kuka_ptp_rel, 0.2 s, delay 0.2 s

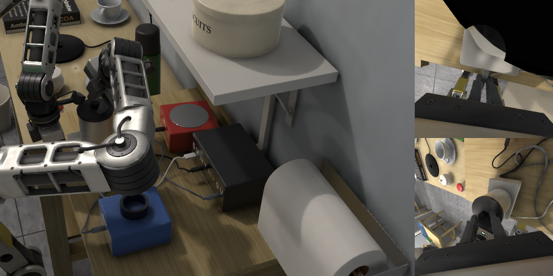R joints 104 31 -90 110 -58 67 -127, 339 20 183, -19 49 -85, 33 -78 -53, 28. L joints 128 2 -122 136 -87 48 -54, 240 28 39, 14 0 -99, 4 -100 1, 11. Torso joints 431. Camera 130 -1008 954, 33 69 -64, 92 -38 6

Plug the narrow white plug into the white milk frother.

R: PTP_REL {A1 -0.05, A2 -0.03, A3 -0.01, A4 -0.12, A5 0.02, A6 0.03, A7 -0.09}
R: GRIP(29.2)
L: PTP_REL {A1 -0.12, A2 0.31, A3 -0.25, A4 -0.31, A5 0.11, A6 0.02, A7 -0.71}
L: GRIP(0.0)
